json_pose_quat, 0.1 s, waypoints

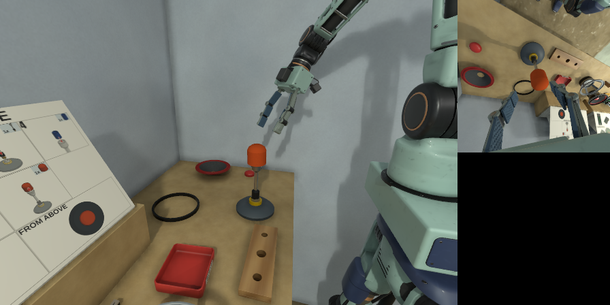R 366 -201 294, 39 31 -87, -62 79 0, 82. Base. Camera 315 494 455, 25 -90 -35, -97 -26 -1
{"arm": {"position": [0.366, -0.201, 0.294], "rotation": [0.243, -0.315, 0.913, 0.084], "gripper": 0.082}, "base": [0.000, 0.000, 0.000]}

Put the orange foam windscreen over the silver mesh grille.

{"arm": {"position": [0.360, -0.213, 0.300], "rotation": [0.239, -0.316, 0.914, 0.083]}}
